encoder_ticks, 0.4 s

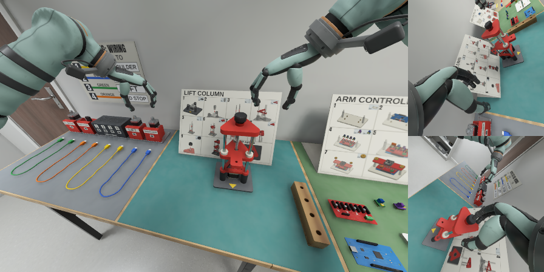R joints 110 54 -51 85 -99 99 137, 511 -58 330, 5 -1 -100, 25 97 0, 47, tips 13 10 104, 20 69 105, 6 69 105. L joints 92 86 -46 90 142 -98 13, 529 302 294, 4 3 -100, -64 77 0, 46, tips 13 -10 104, 20 -68 106, 5 -69 106. Torso joints 184. Base. Camera 191 22 464, 77 20 -60, 22 -97 -4
3298,2668,1466,3021,920,3180,3603,47,13,10,104,20,69,105,6,69,105,3098,3023,1526,3077,3668,930,2191,46,13,-10,104,20,-68,106,5,-69,106,184,0,0,2048

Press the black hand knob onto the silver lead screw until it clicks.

3281,2761,1494,3081,957,3219,3575,47,13,10,104,20,69,105,6,69,105,3098,3022,1526,3076,3667,929,2191,46,13,-10,104,20,-69,106,5,-69,106,184,0,0,2048
